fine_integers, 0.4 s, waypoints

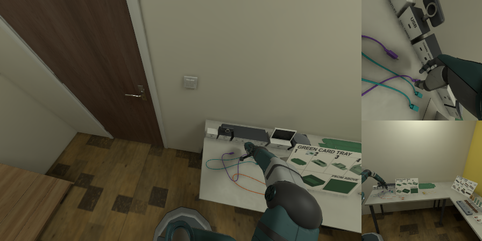R 325 633 62, 33 -9 -94, -8 99 -12, 7, tips 15 39 125, 21 81 125, 5 41 64. Base. Head 100 54. Camera -73 246 877, -10 58 -81, 98 17 0
32507,63347,6248,-1450,28024,-1529,676,1502,3915,12453,2098,8123,12542,507,4059,6397,0,0,0,17448,9436

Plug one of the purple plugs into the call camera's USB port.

27722,62625,8493,-3865,24717,2288,705,1491,3928,12449,2100,8108,12542,508,4067,6399,-19,0,-1,17446,9435
